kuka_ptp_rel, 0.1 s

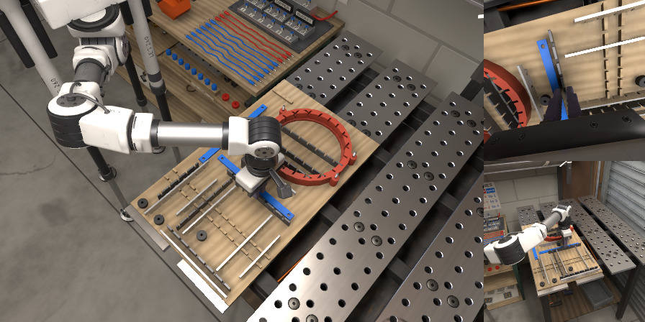R joints 35 109 -93 89 -71 87 44, 783 104 58, 0 0 -100, 17 -99 0, 11. Torso joints 639. Base. Camera 1077 -176 859, -41 32 -85, 60 80 1

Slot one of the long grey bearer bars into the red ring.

PTP_REL {A1 -0.05, A2 -0.33, A3 -0.33, A4 0.17, A5 -0.33, A6 -0.38, A7 0.13}
